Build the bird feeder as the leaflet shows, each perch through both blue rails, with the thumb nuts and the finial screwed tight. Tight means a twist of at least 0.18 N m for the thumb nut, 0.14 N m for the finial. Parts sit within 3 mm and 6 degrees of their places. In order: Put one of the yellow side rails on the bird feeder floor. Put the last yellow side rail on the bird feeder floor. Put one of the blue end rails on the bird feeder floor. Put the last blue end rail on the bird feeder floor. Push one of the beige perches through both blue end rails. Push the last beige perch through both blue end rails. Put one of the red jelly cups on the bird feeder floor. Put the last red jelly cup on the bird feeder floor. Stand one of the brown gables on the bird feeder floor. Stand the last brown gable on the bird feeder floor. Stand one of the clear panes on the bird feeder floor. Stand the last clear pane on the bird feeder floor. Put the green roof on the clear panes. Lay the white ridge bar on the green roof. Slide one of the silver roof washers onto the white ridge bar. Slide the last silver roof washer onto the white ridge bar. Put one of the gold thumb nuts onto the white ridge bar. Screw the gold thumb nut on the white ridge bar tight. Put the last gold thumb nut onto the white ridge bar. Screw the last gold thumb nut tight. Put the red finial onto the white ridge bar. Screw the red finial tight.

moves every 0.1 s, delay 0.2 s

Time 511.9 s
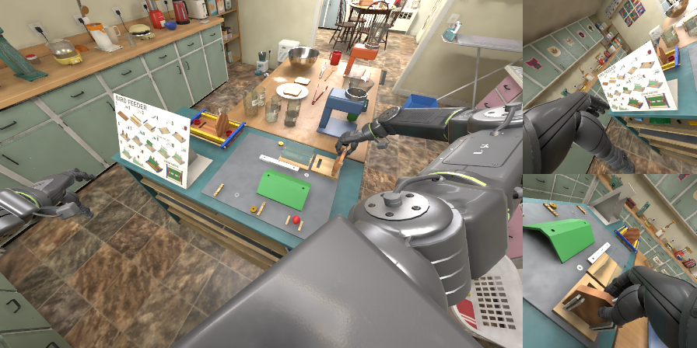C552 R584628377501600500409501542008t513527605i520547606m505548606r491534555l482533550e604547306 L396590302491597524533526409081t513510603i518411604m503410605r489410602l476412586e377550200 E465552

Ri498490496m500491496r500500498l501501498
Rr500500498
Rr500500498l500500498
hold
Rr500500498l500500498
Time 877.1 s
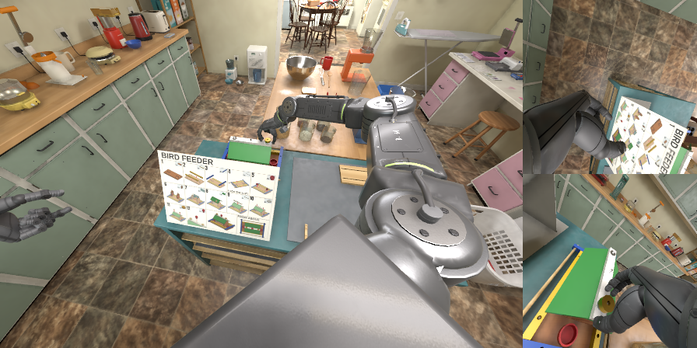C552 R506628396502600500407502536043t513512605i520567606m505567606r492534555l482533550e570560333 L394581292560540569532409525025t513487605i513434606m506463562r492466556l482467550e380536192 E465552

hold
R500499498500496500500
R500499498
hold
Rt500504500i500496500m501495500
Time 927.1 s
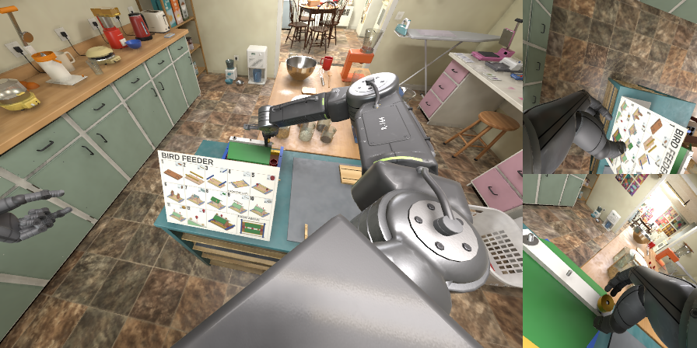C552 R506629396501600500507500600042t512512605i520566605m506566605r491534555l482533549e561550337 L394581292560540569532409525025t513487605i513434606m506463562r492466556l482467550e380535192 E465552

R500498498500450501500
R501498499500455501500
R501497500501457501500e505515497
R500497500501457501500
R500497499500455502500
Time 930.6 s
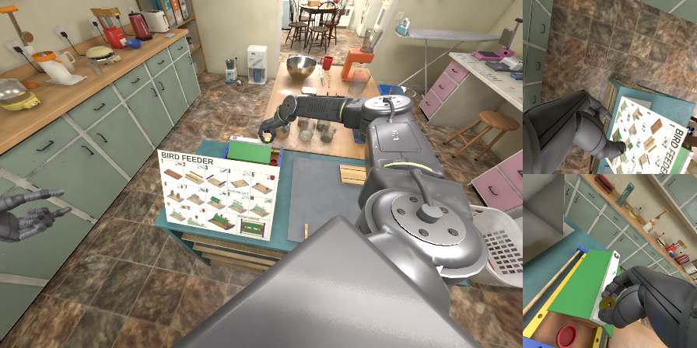C552 R506628396501600500409501541016t511524604i520551605m505555606r492534550l482533545e570559334 L394581292560540569532409525025t513487605i513434606m506463562r492466556l482467550e380535192 E465552

R500500499500540501500
R500499500500540501500
R500499501501541501500
R501499501501541500500r500501499l500501499
R501499501501541500500e483502507
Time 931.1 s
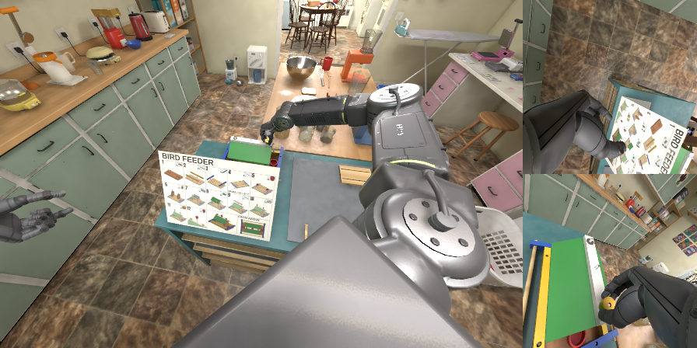C552 R506629396500600499449501586016t511524604i520550605m505555605r492534548l482534543e572553333 L394582292560540569532409525025t513487605i513434606m506463562r492466556l482467550e380536192 E465552

R501500500501540500500t506520494
R501500500501540500500
R501500500500540500500
R501501500500541500500
R501501499500541500500t508520493i498494498r500501499e464501509
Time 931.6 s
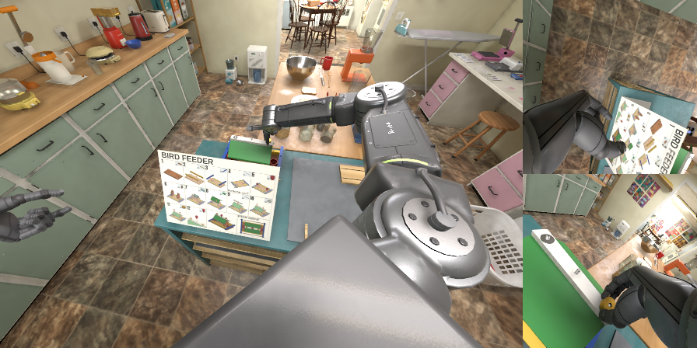C552 R506628396500600500508500600015t510524604i520549605m505555606r492535547l482535543e566554336 L394581292560540569532409525025t513487605i513434606m506463562r492466556l482467550e380536192 E465552

R501501498500540499500e459495509
R501501498500535499500t509520493m500487495e461491507
R501501498500529499500e465492505
R501500498500519500500t502512495i499495498m499486494
Rt496505498i500496499m499494498
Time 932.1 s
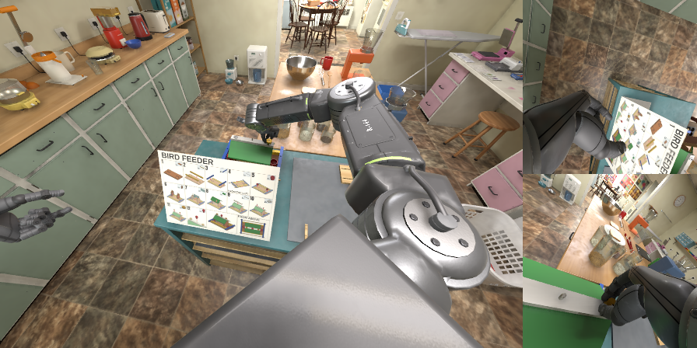C552 R506628396500600500562500579003t517534602i519545603m505553605r492536547l482535542e552553339 L394581292560540569532409525025t513487605i513434606m506463562r492466556l482467550e380536192 E465552

Rt496501501i500497500m500500501
R501499499t496497502i500499501m500503503
Rt497499501i500498500m500502502
Rt498503499i499496499m500498500
Rt498506498i499494498m500496499
Rt499507498i499494498
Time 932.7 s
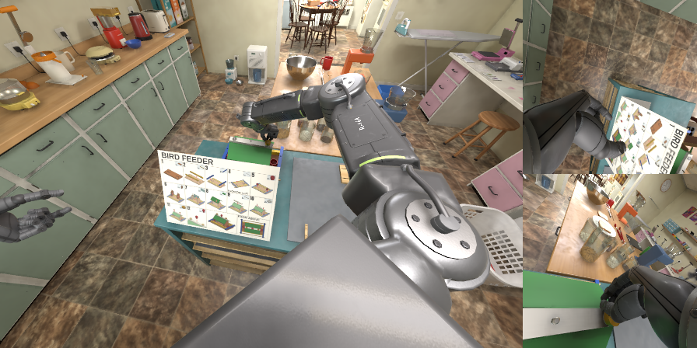C552 R506628396500600500571500571000t516536602i519546605m505547604r492536547l482535542e546552340 L394581292560540569532409525025t513487605i513434606m506463562r492466556l482467550e380536192 E465552

Rt499509496i499493497m500496498
Rt499510496i499492497
Rt499505498i499497499m500500499r500500501l500500501
Rt498490502i501508501m500512502r500499503l501499504
Rt498477503i501519501m500520503r500498507l501498505
Rt498474503i502520501m500520503r500499504l500499504
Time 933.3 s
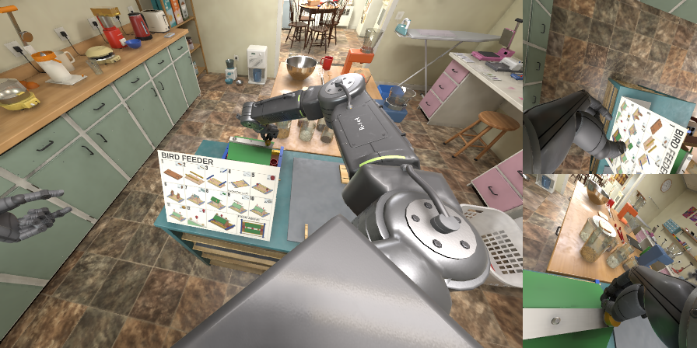C552 R506628396500600500571500571000t515538602i520545605m505543602r492536547l482535543e546552340 L394581292560540569532409525025t513487605i513434606m506463562r492466556l482467550e380536192 E465552

Rt498474502i500515500m500514501
Rt498480500r500500502l500500501
Rt498486499l500500501
Rl500500501
Rt499495499r500500502l500500502
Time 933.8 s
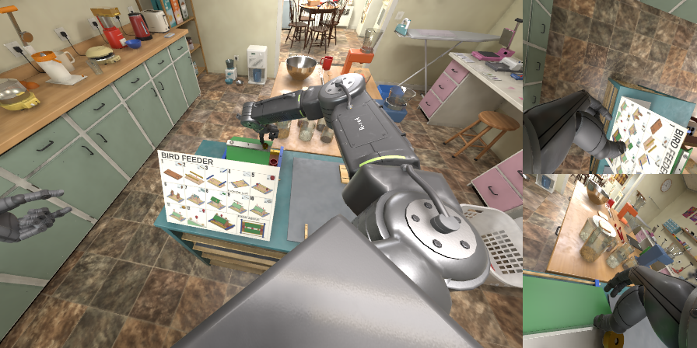C552 R506628396500600500571500571043t513511605i521566606m505566605r492535552l482533548e546552340 L394581292560540569532409525025t513487605i513434606m506463562r492466556l482467550e380536192 E465552

Rt500499500
Rt501501500
Rt501503500
Rt501504500
Rt500504501
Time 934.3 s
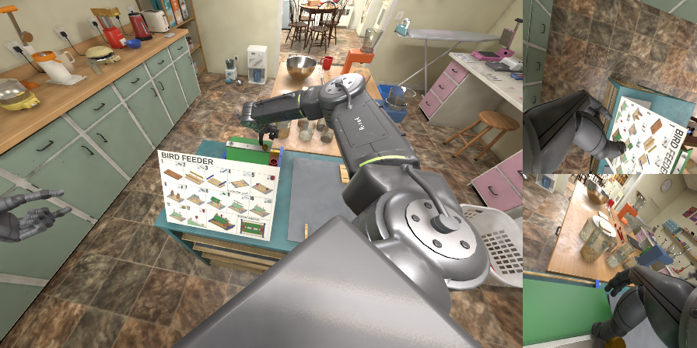C552 R506628396500600500571500571049t512505604i520566606m505567605r492534555l482533550e546552340 L394581292560540569532409525025t513487605i513434606m506463562r492466556l482467550e380536192 E465552

Rt500504501
Rt499503501
R501499499500493500500t499503500
R501499499500483500500
R501499499500469500500
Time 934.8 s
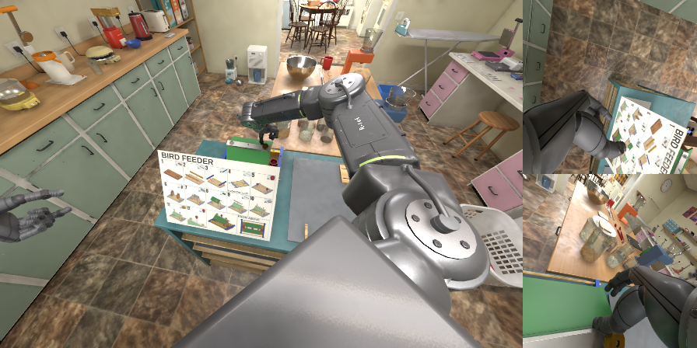C552 R506628396500600500571500571043t513511605i520566606m505567605r492534555l482533550e546552340 L394581292560540569532409525025t513487605i513434606m506463562r492466556l482467550e380536192 E465552

R501498498500456500500e532492496
R501498498500447500500
R500498497500444500500t499499500e541499490
R500499497500443501500t498498500
R500499498500443501500
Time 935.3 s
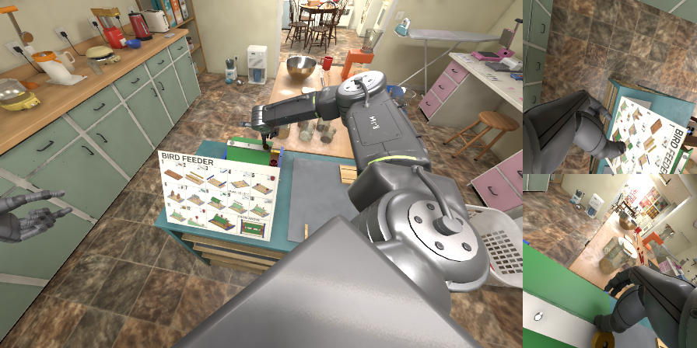C552 R506629396501600500529500596040t513514604i520566606m505567605r492534555l482533550e557550338 L394582292560540569532409525025t513487605i513434606m506463562r492466556l482467550e380536192 E465552

R501499498500445501500
R502499499500450501500t500499500e514504494
R502498499500454501500
R501498500501456501500t501499500
R500498499501456502500
